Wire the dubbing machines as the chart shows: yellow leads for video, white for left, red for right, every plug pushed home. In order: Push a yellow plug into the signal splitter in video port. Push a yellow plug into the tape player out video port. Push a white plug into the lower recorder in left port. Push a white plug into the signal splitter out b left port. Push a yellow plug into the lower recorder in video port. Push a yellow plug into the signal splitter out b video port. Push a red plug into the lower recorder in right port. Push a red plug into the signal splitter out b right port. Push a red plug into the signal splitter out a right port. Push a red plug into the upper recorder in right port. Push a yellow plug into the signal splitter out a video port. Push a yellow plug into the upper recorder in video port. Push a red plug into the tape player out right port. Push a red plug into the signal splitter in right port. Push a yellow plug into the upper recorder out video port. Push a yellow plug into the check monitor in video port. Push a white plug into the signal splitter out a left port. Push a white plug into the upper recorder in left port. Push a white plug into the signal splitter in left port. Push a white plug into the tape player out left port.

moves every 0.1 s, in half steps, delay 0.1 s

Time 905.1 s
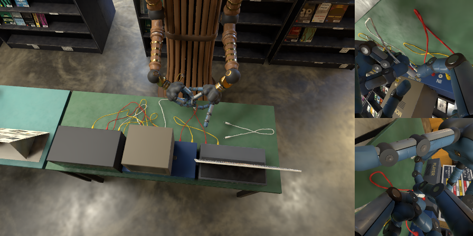C566 R518791403581540456478452415000t500517652i511500679m500476611r490500678e463737535 L523789396433567469568573509025t500523663i643500660m500477663r356500660e574738522

L530476511
L516484508
L505494503
hold
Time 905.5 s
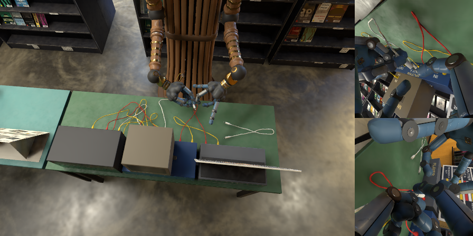C566 R518791403581540456478452415000t500517653i511500679m500475611r490500678e463737535 L529784397433567469568573509025t500523663i644500660m500477663r356500660e575737524

hold
L499496502
R499488502e503488499 L499488502e497490501
R499472502e503474499 L499474502e497474501
